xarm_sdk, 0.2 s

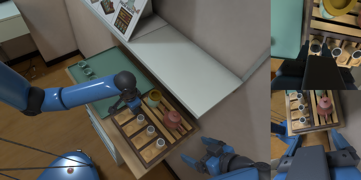R 619 -188 164, -10 64 -76, 99 16 0, 94. L 516 93 87, 17 3 -98, 16 -99 -1, 41. Base. Camera 326 -234 778, 29 48 -83, 89 -45 5
right.set_servo_cartesian([619.2, -187.7, 164.2, 179.8, -40.3, 99.1])
right.set_gripper_position(850)
left.set_servo_cartesian([516.4, 92.6, 87.2, -179.7, -10.2, 9.0])
left.set_gripper_position(372)
base.move(0.0, 0.0, 0.0)

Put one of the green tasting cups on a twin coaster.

right.set_servo_cartesian([619.1, -187.6, 164.3, 179.8, -40.3, 99.1])
left.set_servo_cartesian([516.7, 92.6, 100.8, -179.7, -10.3, 9.0])
base.move(-0.2, 0.0, 0.0)
